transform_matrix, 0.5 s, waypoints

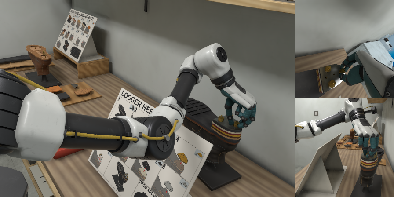R 472 -635 239, 0 0 -100, -16 -99 0, 11, tips 15 32 124, 25 59 126, 6 57 125, -10 43 56, -22 42 51. Base. Camera -270 -427 658, 89 9 -44, 12 -99 4
matrix: 0.987 -0.161 0.001 0.472 -0.161 -0.987 0.001 -0.635 0.001 -0.001 -1.000 0.239; gripper: 0.011; thumb: 0.015 0.032 0.124; index: 0.025 0.059 0.126; middle: 0.006 0.057 0.125; ring: -0.010 0.043 0.056; little: -0.022 0.042 0.051
base: 0.000 0.000 0.000

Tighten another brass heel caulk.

matrix: 0.639 0.769 0.001 0.472 0.769 -0.639 0.001 -0.635 0.002 0.000 -1.000 0.238; gripper: 0.021; thumb: 0.015 0.028 0.124; index: 0.024 0.065 0.125; middle: 0.006 0.065 0.125; ring: -0.010 0.041 0.058; little: -0.021 0.040 0.053
